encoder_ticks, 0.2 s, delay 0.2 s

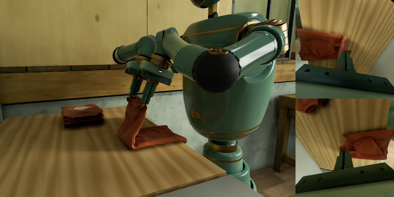R joints 91 32 -81 135 105 -120 50, 402 -79 964, 37 9 -92, -93 0 -37, 4. L joints 83 26 -73 132 111 -134 56, 405 59 968, 37 -8 -93, 93 0 37, 2. Torso joints 279. Base. Camera 669 705 1111, -38 -90 -19, -92 39 -1
3080,2410,1121,3588,3248,681,2614,4,2990,2341,1215,3552,3313,521,2682,2,279,0,0,2048

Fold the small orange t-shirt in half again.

3072,2409,1131,3559,3239,688,2581,6,2978,2342,1230,3525,3298,526,2644,4,279,-11,0,2048
